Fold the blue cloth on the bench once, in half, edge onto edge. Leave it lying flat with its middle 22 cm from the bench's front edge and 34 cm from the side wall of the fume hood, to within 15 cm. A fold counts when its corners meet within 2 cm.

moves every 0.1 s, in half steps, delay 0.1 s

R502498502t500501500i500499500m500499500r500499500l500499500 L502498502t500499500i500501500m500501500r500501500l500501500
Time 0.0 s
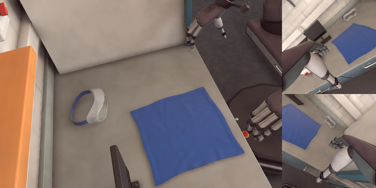C549 R546674455501600499402501480114t515476637i521609641m504609641r487610636l472611618e613587536 L571659346498600500598502520114t515524637i521391641m504391641r487390636l472389618e666588406

R500504496t500511502i500488500m500488500r500488500l501490503 L498506504t500489502i500512500m500512500r500512500l501510503
R495512486l501489502 L492520508t500488502l500511502
R489522475500498500500t500516501i500489500m500488500r500488500l500485501 L485536513500498500500t500483501i500512500m500512500r500512500l500515501
R484530467t500514500i500488500m500488500r500488500l500488500 L479546513t500486500i500512500m500512500r500512500l500512500
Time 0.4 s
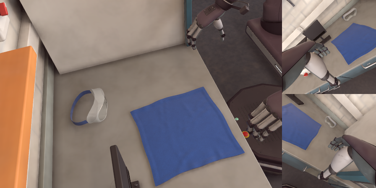C549 R545676453501600500402501480097t515486639i521598641m504598641r487599636l473600621e612587535 L570662347498600500598502520096t515513639i521402641m504402640r487401636l472400621e665588406

R482536461500496500500t500512500i500488500m500488500r500488500l500488500 L475554515500496500500t500488500i500512500m500512500r500512500l500512500
R482540455t500512500i500488500m500488500r500488500l500488500 L473560516t500488500i500512500m500512500r500512500l500512500
R479540451498496502500t500511500i500488500m500488500r500488500l500488500 L471566518498496500500t500489500i500512500m500512500r500512500l500512500
R477544447498496502500t500505500i500498500m500497500r500494500l500497500 L467570520498496502500t500497500i500501500m500501500r500506500l500503500
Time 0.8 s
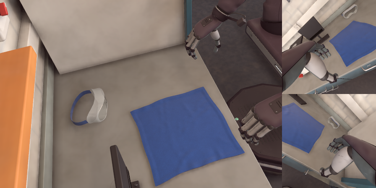C549 R542683445501600500402501478066t515503639i521584641m504584641r488584636l473583621e606589527 L564672349499600500598501522065t515496640i521417641m504416641r488416636l472417621e661589404

R475544445498496502500t500509500i500495499m500498499r500495500l500499500 L467572522498496502500t500491500i500505499m500502499r500504500l500501500
R475546445500496500500t500499500i500495500m500495500r500496500l500498500 L467572522500496502500t500501500i500505500m500505500r500504500l500502500
R475546445500496500500t500499500i500495500m500495500 L467572522500496500500t500501500i500505500m500505500
R477544447498496500500t500499500i500497500m500495500 L469568522500496500500t500501500i500503500m500505500
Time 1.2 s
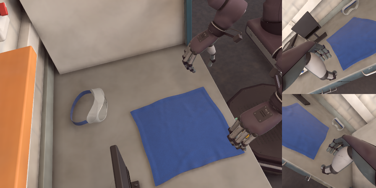C549 R537691434501600500403501476053t515509640i521576640m504577640r488576636l473579621e600594516 L558686352498600500597502524052t515491640i521424640m504423640r488423636l472421621e654590402

R479540453498496502500t501512499i500493499m500498499 L471562520t501490499i500506499
R482536457498496502500t502526496i499486497m500494498e481528451 L473556517498496502500t501475496i499513497m500506498
R484532463t500504500i500497500m500498500 L477550515t500496500i500503500m500502500
R486528467t499490501i500506501m500501501 L481544513500496500500t499509501i500495501m500499501
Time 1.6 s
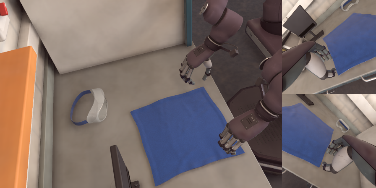C549 R533699425501600500404501473029t516525638i520565639m504572639r488575636l473578621e594599507 L552698355498600499596502527030t516476638i520434639m504428639r488425636l473422621e646592399

R491518478500498500500 L486530509500498500500
R495508490 L492514506
hold
Rt500499500
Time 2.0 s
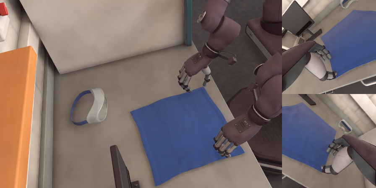C549 R531702421501600500404501472049t515510640i521574640m504574640r488575636l473578621e592603502 L550703356499600499596501528049t515490640i521426640m504426641r488425636l473422621e641593399

R502498502
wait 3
R502496504 L502496504
hold
L502496504
hold
hold
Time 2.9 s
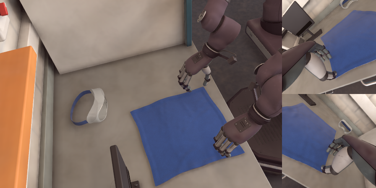C549 R531702421501600500404501472049t515510640i521574640m504574640r488575636l473578621e592603502 L550703357498600499596502528049t515490640i521426640m504426641r488425636l473422621e641593399

R502504502 L502502504
R502508504 L502508504
R502514504 L500514502
R500516502 L500516500
R500520502 L500520500
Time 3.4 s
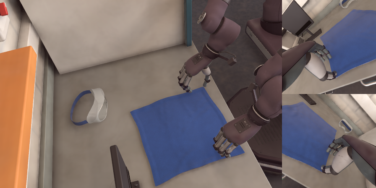C549 R531704422501600500404501472049t515510640i521574640m504574640r488575636l473578621e592603501 L550705357498600499596502528049t515490640i521426640m504426641r488425636l473422621e640593399

R500522502 L502520502
R500520504 L502520502
R500518504 L502518502
R500516504 L500516502
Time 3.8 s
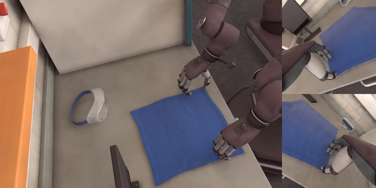C549 R531708422501600500404501472049t515510640i521574640m504574640r488575636l473578621e591604500 L550709356498600499596502528049t515490640i521426640m504426641r488425636l473422621e637594398

R500514502 L500514502
R500508502
hold
hold
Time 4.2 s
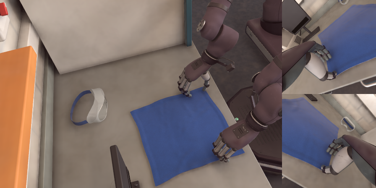C549 R531710422501600500404501472049t515510640i521574640m504574640r488575636l473578621e591605499 L550711356498600499596502528049t515490640i521426640m504426641r488425636l473422621e635595398

R502500504 L502500502
R500502502 L502502502
R500504502 L500504502
hold
L502502504
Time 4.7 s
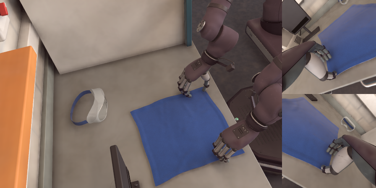C549 R531711422501600500404501472049t515510640i521574640m504574640r488575636l473578621e590606498 L549712356498600499596502528049t515490640i521426640m504426640r488425636l473422621e635595397

Li500499501
Rm500501500
hold
Ri501501501m500501501 L502502502t501501500
Rm500501501 Li501498500
hold
R502502502t500504500i500496500m500497500r500495500l500496500 Lt500496500i500503500m500504500r500505500l500505500
Rt501515498i499492498m500496499r500493500l500493500 Li500504500
Rt502529495i499484496m500492498
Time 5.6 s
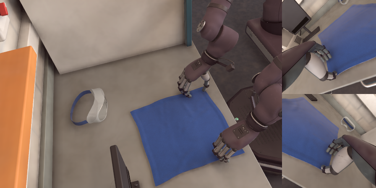C549 R530711422501600500404501472049t515510640i521573641m504574640r488574636l473577621e590606498 L549712356498600499596502528049t515490639i521426641m504426640r488426636l473423621e635596397

Rt503536490i499480494m500490497r500495500l500495500 L502502504t500495500i500503500r500505500l500505500
Rt501522494i499486496m500491498r500494500l500494500 Lt501481497i499510497m500505498
Rt500505500i500494500m500492500r500491500l500491500 Lt502468492i499517495m500509497r500504500l500504500
Rt499496502i500497501m500496501r500491500l500491500 Lt502476494i499514496m500509498r500505500l500505500
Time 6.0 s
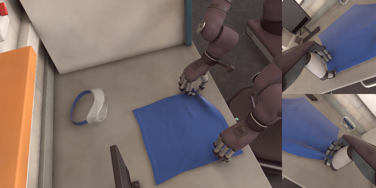C549 R531711422501600500404501472006t517539634i520557637m504563638r488566636l473569621e590606498 L549712356498600499596502528035t515482639i521433640m504431640r488433636l473430621e635596397

Rt499494503i500498502m500498502r500493500l500493500 Lt500494499i500507500m500506500r500507500l500507500
Rt499495502m500498501r500494500l500494500 Lt499505503i500502502m500504502r500508500l500508500
Rt499495502 Lt499507503r500507500l500507500
Rm500499501r500497500l500497500 Lt499506502i500500501m500502501r500506500l500505500
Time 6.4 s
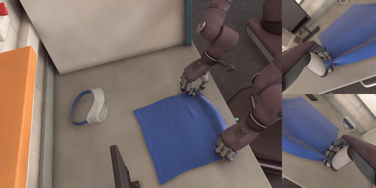C549 R531711421501600500404501472008t516534637i520555639m504559639r488556636l473559621e590606498 L550712356498600499596502528007t516464636i520444638m504440638r488440636l473438621e634596397

Rt499496501i501500501m500499501r500498500l500498500 Lt499505502m500502501r500505500l500505500
Ri501501501 Lt499504501i501499501
Rr500499500l500499500 Lt500503501
Rt500498501r500499500l500499500 Lr500501500l500501500
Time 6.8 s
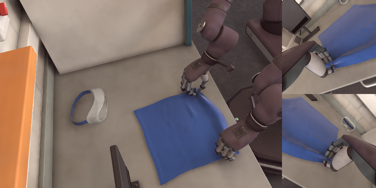C549 R531711421501600500404501472011t515530638i521555640m504557640r488553636l473555621e590606498 L549712356498600499596502528012t515470638i520445639m504443640r488447636l473444621e635596397

Rt500498501r500501500l500501500 Lt500503501i500499501r500499500l500499500
Rt500494501i500505501m500504500r500506500l500506500 Lt500506501i500495501m500496501r500494500l500494500
Rt500491501i500509501m500507501r500511500l500511500 Lt500509501i500492501m500493501r500489500l500492500
Rt500491501i500510501m500508501r500511500l500511500 Lt500509501i500491501m500492501r500489500l500492500
Rt500492500i500508500m500506500r500508500l500508500 Lt500507501i500492501m500493501r500492500l500492500
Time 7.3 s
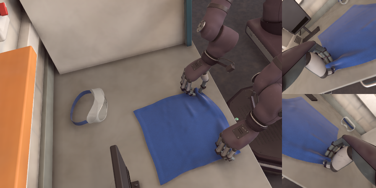C549 R531711421501600500404501472020t515525639i521559640m504560640r488558636l473561621e590606498 L550712356498600499596502528020t515476639i521441640m504440640r488442636l473440621e635596397

Rt500494500i500506500m500505500 Lt500505500i500494500m500495500l500494500
Ri500505500 Lt500504500i500495500m499496500
Rt500497500
Ri500502501
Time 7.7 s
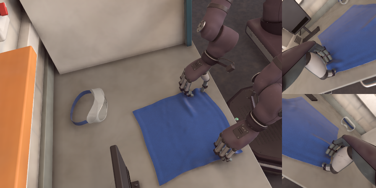C549 R531711421501600500404501472034t515517640i521566640m504567640r487566636l473569621e590606498 L550712356498600499596502528033t515482639i521434640m504434640r488434636l473431621e635596397

Rt500504499i500500501r500497500l500497500 Lt500496500i501500500r500504500l500504500
Rt501511498i500496499m500498499 Lt500490499i500504500m500502500
Rt501518497i500492498m500496499 Lt501484497i500507498m501504499
Rt501517497i500492498m500495499r500499500l500499500 Lt501485497i499507498m501505499
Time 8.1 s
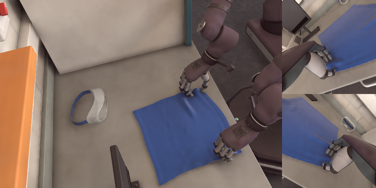C549 R531711421501600500404501472027t515524638i521565640m504566640r487563636l473566621e590606498 L550712356498600499596502528027t515477639i521435640m504434640r488437636l473435621e635596397

Rt500508499r500498500l500498500 Lt501493499i500504499r500502500l500502500
Rt500500501m500497501r500496500l500496500 Lt500501501i500501501m500502501r500503500l500503500
Rt499496502i500500501r500495500l500495500 Lt499505501r500504500l500504500
Rt499495502i500501501 Lt499504501r500503500
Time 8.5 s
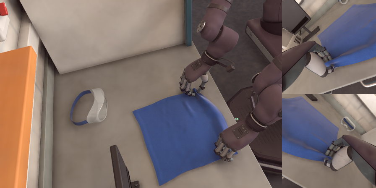C549 R531711422501600500404501472011t516534637i521559638m504561639r487560636l473563621e590606498 L549712356498600499596502528013t516467637i521440639m504438639r488440636l473437621e635596397

Rt500496501i500501501 Lt499503501m500501501r500503500l500502500
Rt500494501i500502501r500502500l500502500 Lt500502501
Rt500493501r500504500l500504500 Lt500502501i500499501l500501500
Rt499493501i500502501 Lt500502501l500501500
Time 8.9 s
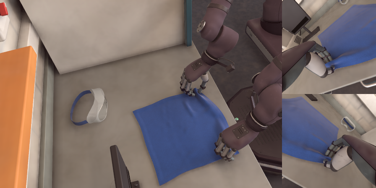C549 R531711421501600500404501472017t516528639i521559640m504561640r488559636l473562621e590606498 L549712356498600499596502528016t515471638i521440639m504439640r488443636l473440621e635596397

Rt499494501
Rm500501501 Lr500501500l500501500
Rt500497501i501502501
Rt500501501i500500501m499499501r500497500l500497500 Lm500501500
Rt500505500i500496500m500495500r500495500l500495500 Lt501490497i500505498m500504499
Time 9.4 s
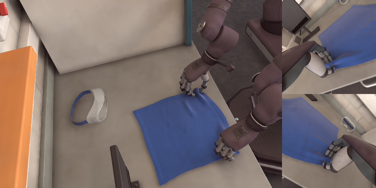C549 R531711421501600500404501472023t515522640i521560640m504561640r487562636l473564621e590606498 L549712356498600499596502528017t515472639i521440640m504439640r488444636l473441621e635596397

Rt500506500r500495500l500495500 Lt502477493i499513496m500507498
Rt500506500i500495500m500495500r500495500l500495500 Lt504465485i499519492m500510496l500501500
Rt500505499i500496500m500495500r500495500l500495500 Lt503471486i499517493m500509496r500502500l500502500
Rt500505499i500496500m500495500r500495500l500495500 Lt503472487i499518493m500508497r500503500l500503500
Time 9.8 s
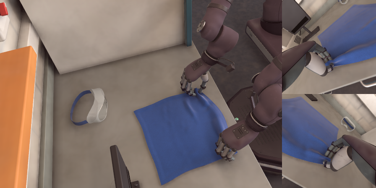C549 R531711421501600500404501472014t515528640i521556640m504556640r487556636l473559621e590606498 L550712356498600499596502528001t516461636i520445638m504445638r488444636l473442621e634596397

Rt500505500i500496500m500495500r500494500l500494500 Lm500508498r500503500l500503500
Ri500496500m500495500r500494500l500494500 Lt503471486i498520492m500509497r500503500l500503500
Rt500504500i500496500m500495500r500494500l500494500 Li498521492m500509497r500503500l500503500
Rt500506500i500495500m500494500r500494500l500494500 Lt503470485m500509496
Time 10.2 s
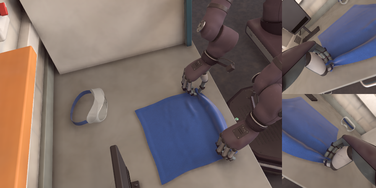C549 R531711421501600500404501472005t515531640i521552641m504551641r487549636l473551621e590606498 L550712356498600499596502528000t516461637i520444639m504447639r488448636l473445621e635596397

Rt500502499i500494499m500494499 Lt504469485i500522491m501509497r500502500l500502500
R500496506i500494499m500498499 L502494502m501509496
R500488508i500493499 L502484504t504468484i499522490m501510496r500501500l500501500
R500476508i500493499 L500474508i496523490m500510496r500502500l500502500
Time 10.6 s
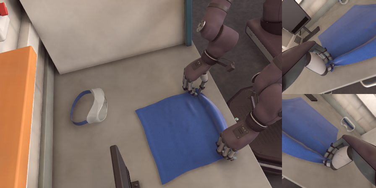C549 R530711421501600500404501472004t515530640i521548641m504548642r487543636l473545621e590606498 L550712356498600499596502528000t518461637i522445640m504448639r488450636l473448621e635596397

R500466508t501514497i499494497m500495498 L499464510t502468484i496523490
R500460508t502529490i497487493m501491496 L501458510
R501456510t504542481i496480488m501487493e511484517 L500454508t504467483m501509496
R501452510t504542480i496477487m501487493 L501450510i497524489r500501500l500501500
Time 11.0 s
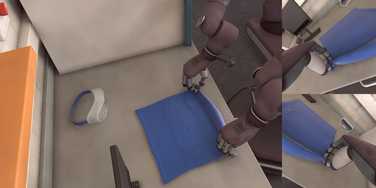C549 R530706423501600500404501472001t515531640i521547642m504547641r487543636l473545621e591604501 L549707357498600499596502528000t518460638i521445640m504450639r488452636l473450621e638594399

R503450510 L499450510m501509496
R501450510m501487493 L499450510
R499452512t504541480i496476487m501486493 L499452510i505525489
R499454512 L499454510
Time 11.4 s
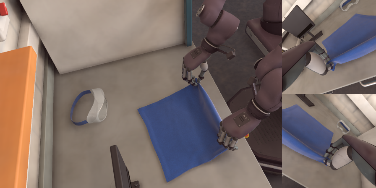C549 R530697424501600500404501472000t516533640i522547642m505547641r487543636l473545621e593601505 L549698359498600499596502528000t517459637i514444641m503451639r488453636l473451621e643592401

R501458510t504542480 L499456510
R502462508 L500462508t501468483i501526488m500509495r500501500
R502470506i497475486 L500468508l500501500
R502478506t504542479m497485492 L500478508
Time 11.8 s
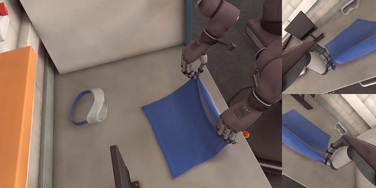C549 R530689426501600500404501472000t516533640i521548642m508547642r487543636l473545621e594599509 L549690360498600499596502528000t520459637i518444641m504451639r488453636l473451621e647591402

Lm501508496
hold
Ri496473486m503485492
Rt505542479
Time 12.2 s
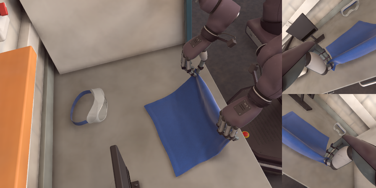C549 R530687426501600500404501472000t515534640i521548642m501546641r487543636l473545621e594598510 L548688361498600499596502528000t518459637i516444641m503452639r488454636l473452621e648590402

hold
hold
hold
hold
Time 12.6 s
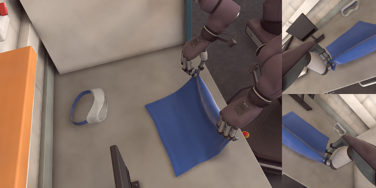C549 R530687426501600500404501472000t518533640i523547642m509546642r487543636l473545621e594598510 L548688361498600499596502528000t518459637i516444641m503452639r488454636l473452621e648590402

hold
R499496510 L499494510
R495492518 L495492518
R491488527 L493488526
R492486530 L494486530
R490484535 L492484534
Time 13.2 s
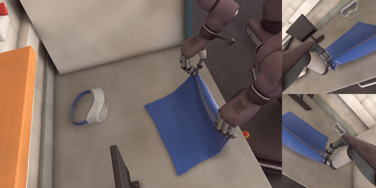C549 R529686428501600500404501472000t518533640i523547642m509546642r487543636l473545621e594598512 L547687363498600499596502528000t518459637i516444641m503452639r488454636l473452621e649590403

R490484539 L490484539
R488482541 L486480541
R486482543 L486480543
R486482543e510490528 L486480543
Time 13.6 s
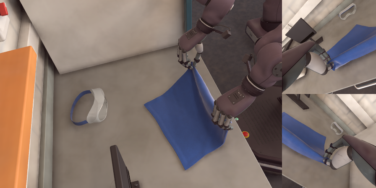C549 R527683435501600500404501472000t518533640i523547642m509546642r487543636l473545621e595596518 L545684369498600499596502528000t518459637i516444641m503452639r488454636l473452621e650589404

R486482543 L488482543
R486480543 L488482543
R488482541 L488482541
R490484537 L488482539
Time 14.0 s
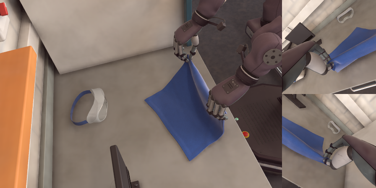C549 R524680442501600500404501472000t518533640i523547642m509546642r487543636l473545621e596594523 L543681377498600499596502528000t518459637i516444641m503452639r488454636l473452621e651589405

R492484532 L490484535
R492486529 L492486530
R493488524 L493490524
R495492516 L497492514
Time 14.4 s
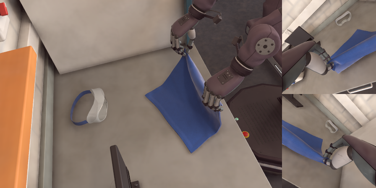C549 R522678448501600500404501472000t518533640i523547642m509546642r487543636l473545621e597594527 L540678383498600499596502528000t518459637i516444641m503452639r488454636l473452621e651589405

L498496508
R502498504
hold
L502498502
hold
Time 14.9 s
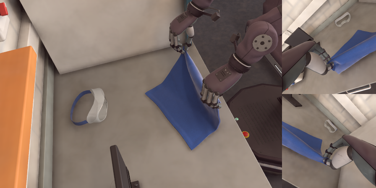C549 R521677450501600500404501472000t518533640i523547642m509546642r487543636l473545621e597593529 L539678385498600499596502528000t518459637i516444641m503452639r488454636l473452621e651589406

R500498500
R494500496 L500502498500498500500
R487502491500498498500 L498506494502496498500
R481502487502496496500 L495510490502496496500
R477502485502494496500 L495510488502496496500
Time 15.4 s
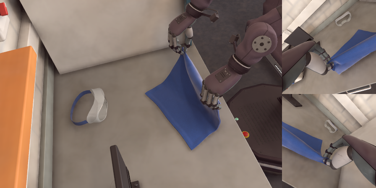C549 R519677449502600500404501472000t518533640i523547642m509546642r487543636l473545621e596594528 L539679384499600500596501529000t518459637i516444641m503452639r488454636l473452621e650589406

R473504481502494496500 L495512488502494496500
R473504479502494496500 L495514488502494494500
R469506480502494494500 L491516488502494494500
R469508478502494494500 L489516487502494494500
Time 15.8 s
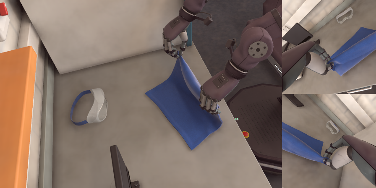C549 R514678445505600502405505468000t518533640i523547642m509546642r487543636l473545621e591598525 L538681381503600501595497532000t518459637i516444641m503452639r488454636l473452621e646589406

R467510478502494494500e453538481 L489520487502492494500
R467512478502492494500e447544485 L489520487502492492500
R467516480504492492500e445550487 L489522489504492492500
R467518480504492492500e447552485 L489522489504492492500
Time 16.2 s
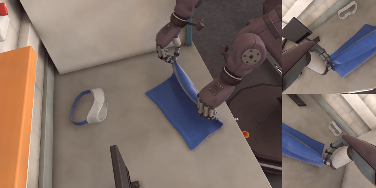C549 R508680440509600504407510464000t518533640i523547642m509546642r487543636l473545621e583604521 L536685379507600503593492536000t518459637i516444641m503452639r488454636l473452621e640590406

R469522482504492492500e449554485 L489524489504492494500
R471524484502492494500e453556485 L489524491502492494500
R468532492502494492500e455558486 L484524493502492492500
R500496502498500500500 L502492508498502502500
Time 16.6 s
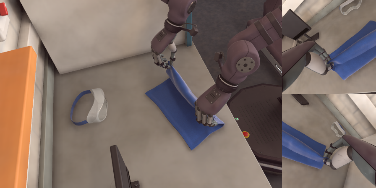C549 R505683437512599506409513461000t518533640i523547642m509546642r487543636l473545621e575611519 L534690376511599506591487540000t518459637i516444641m503452639r488454636l473452621e634592405

hold
R498498504 L509484510498504504500
R498498504500500500500
hold
